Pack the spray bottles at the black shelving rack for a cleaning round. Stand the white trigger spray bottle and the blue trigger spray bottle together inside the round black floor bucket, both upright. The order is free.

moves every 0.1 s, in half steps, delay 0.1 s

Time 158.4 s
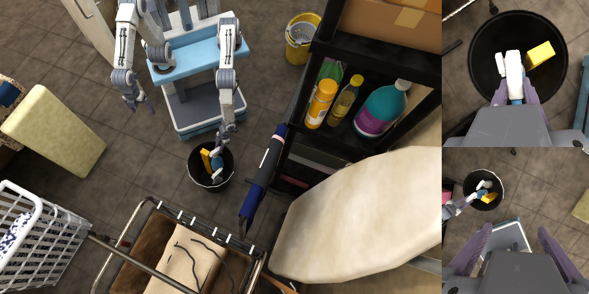C566 R389776421500600500401500512080e398691490 L463902422469592476440500580024e484775455

L500632502
L502622502
L500612502
L500600500
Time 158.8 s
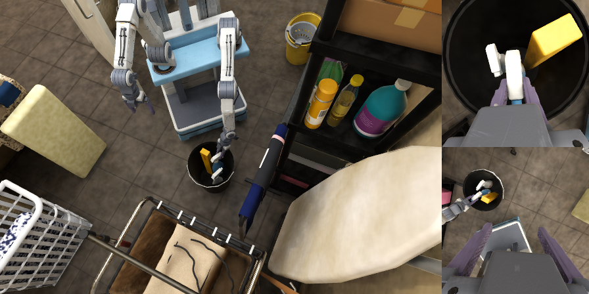C566 R389776421500600500401500512080e398691490 L463923422469592476440500580024e484797459

L500588500
L500574498
L502558498
L502542498
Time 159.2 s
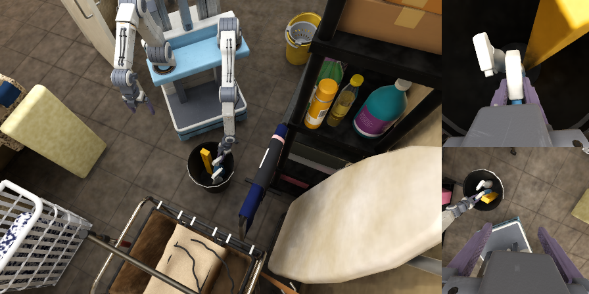C566 R389776421500600500401500512080e398691490 L463938422469592477440500580024e484813466

L502528498
L500516498
hold
hold
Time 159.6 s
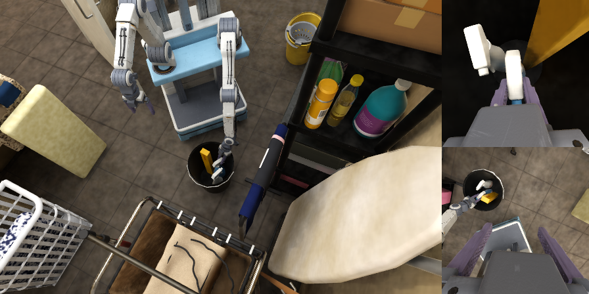C566 R389776421500600500401500512080e398691490 L463943422469592477440500580024e484818469

hold
hold
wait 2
L500502500500500500516
L500500500
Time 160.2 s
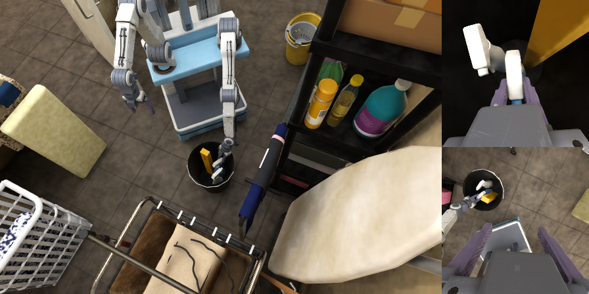C566 R389776421500600500401500512080e398691490 L463943422469592477440500580036e484818470

L502492502
L501480504
L502460502
L502442502
